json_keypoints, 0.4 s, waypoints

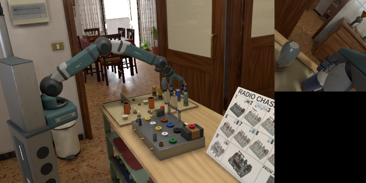R 740 -286 890, 0 0 -100, 91 -41 0, 52, tips 15 14 124, 21 80 125, 4 81 125. Base. Camera -462 -1239 1422, 64 70 -32, 72 -69 -8
{"arm": {"points": [740.2, -286.3, 1009.6, 707.1, -271.7, 889.7, 772.6, -300.8, 889.5], "thumb": [15.1, 13.6, 124.4], "index": [21.0, 80.1, 125.4], "middle": [4.1, 80.6, 125.3]}, "base": [0.0, 0.0, 0.000]}

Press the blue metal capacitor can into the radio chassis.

{"arm": {"points": [739.6, -285.9, 1010.5, 711.7, -273.3, 890.4, 767.9, -299.2, 890.6], "thumb": [15.0, 18.6, 124.4], "index": [21.0, 75.1, 125.4], "middle": [4.1, 75.6, 125.3]}, "base": [0.1, 0.0, -0.001]}
